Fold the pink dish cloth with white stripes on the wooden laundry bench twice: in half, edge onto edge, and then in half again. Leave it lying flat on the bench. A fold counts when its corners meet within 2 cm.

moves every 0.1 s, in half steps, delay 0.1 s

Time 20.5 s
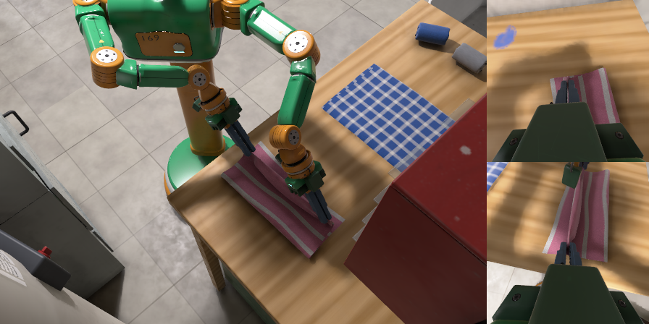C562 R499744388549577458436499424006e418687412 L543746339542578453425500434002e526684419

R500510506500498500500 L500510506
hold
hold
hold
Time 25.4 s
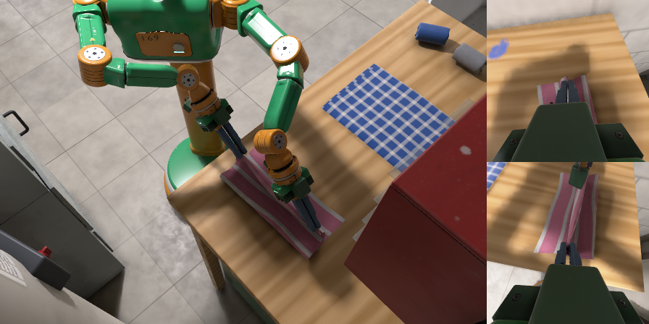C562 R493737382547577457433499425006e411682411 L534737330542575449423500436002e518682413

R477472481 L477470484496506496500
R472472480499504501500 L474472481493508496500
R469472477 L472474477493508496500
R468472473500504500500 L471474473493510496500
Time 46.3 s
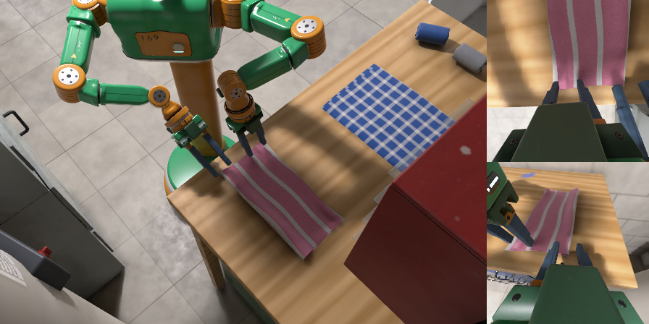C562 R482742374561557445431505428034e393697410 L501750391521598493426511434036e530679424

R500502500 L499510507
R499502499 L500510506
R499502499501502501500 L500508503
R497500500503502500500 L502504504
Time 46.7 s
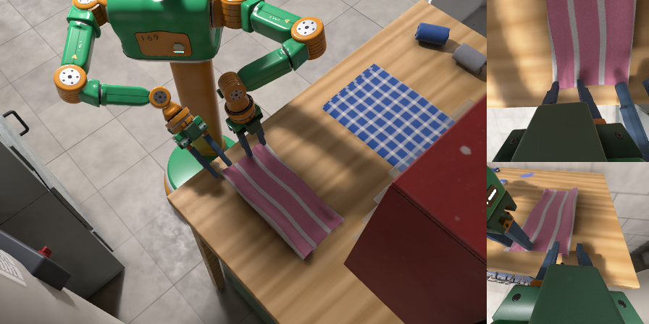C562 R482743374560557445430506429034e394697410 L502752392521598493426511434036e531680424

R499500501501500499500 L503500506
R500502500 L503500506
R500502497 L503500506
L505500507
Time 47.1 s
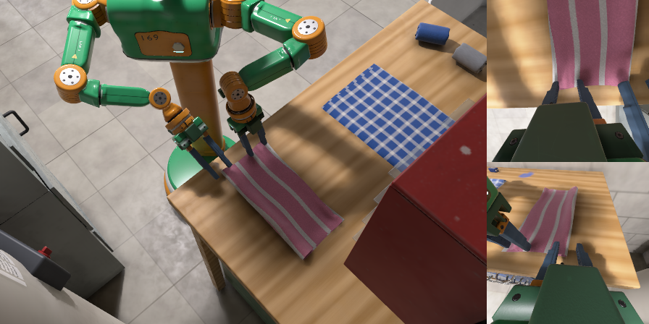C562 R482743373561557445430507429034e394697410 L502752393521598493426511434036e532680425

R500502500501500499500 L505500507
R500502500 L505498507
R500502500 L505498507
R499502501 L503500506
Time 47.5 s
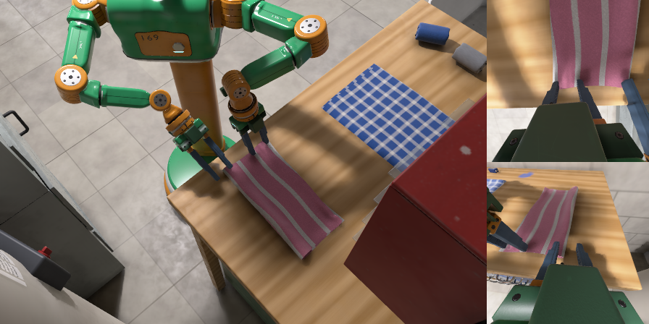C562 R482743373561557445430508429034e394697410 L504751394521598493426511434036e533680427

hold
hold
hold
R502500507 L499500504499500501500
R505500513 L497500503496500504500
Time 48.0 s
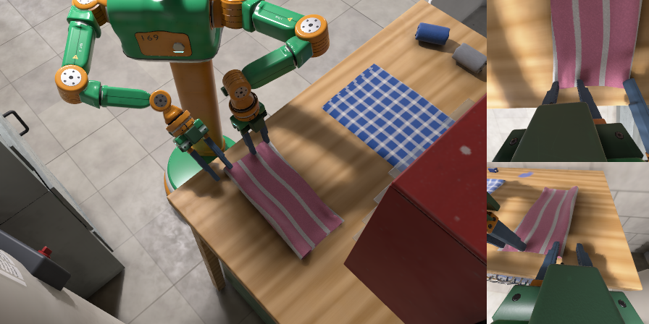C562 R482744373561557445430508429034e394698410 L504752394520598493426510434036e533681427

R506500517 L497502503495500506500
R506500517 L499502501495500506500
R503504514 L499502501495500506500
R502506510 L499500501495500506500
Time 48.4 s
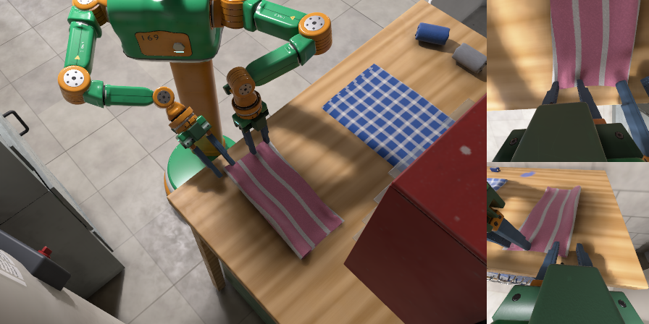C562 R484744376561557445430507429034e396699410 L504752394516598489426505433036e535682430

R500510506 L497502500495500506500
R500512503 L497502500495500506500
R500514503 L497502503495500506500
R497512503 L497500503496500504500
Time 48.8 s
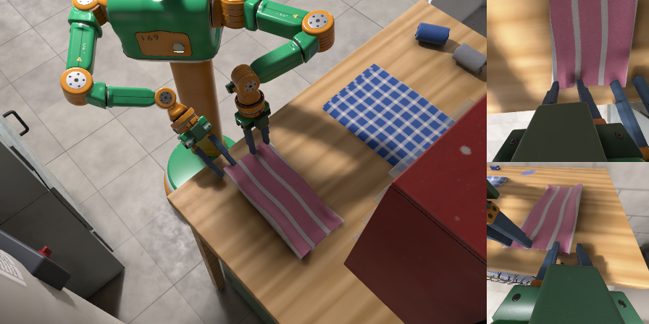C562 R484747376561557445430507429034e396701410 L504752394511598485425498433036e537683433

R497506503 L499500501497500503500
hold
hold
L499504501501500499500
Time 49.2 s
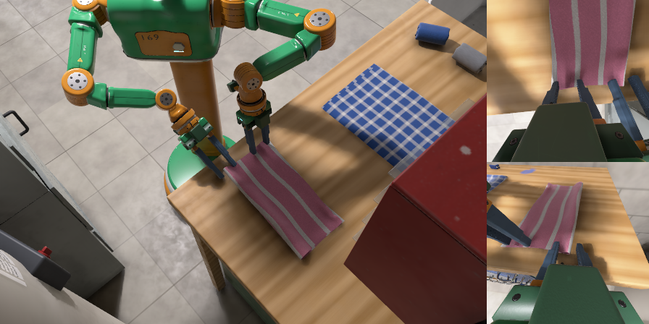C562 R484747376561557445430507429034e396701410 L504752394510598484425497433036e538683434

R499502501501500499496 L499506501501500496493
R500502503 L496506502
R503502506500500500494 L496506499501500499496
R505502507 L496506499
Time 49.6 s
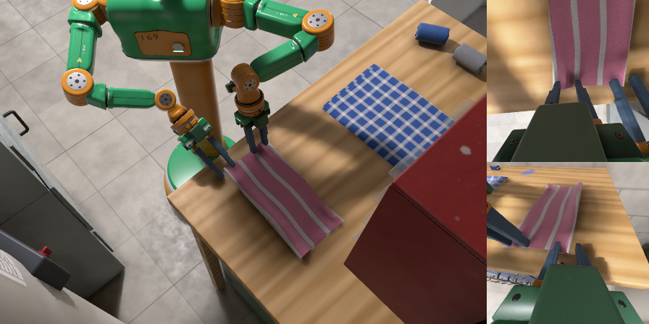C562 R484747376561557445430508429026e396702410 L503752394512598485425499433026e537683433

R507502507501500501494 L496506499500500503493
R506502505 L496506496499500501500
R504502504500500500493 L496506496500500500496
R503502506 L494504495
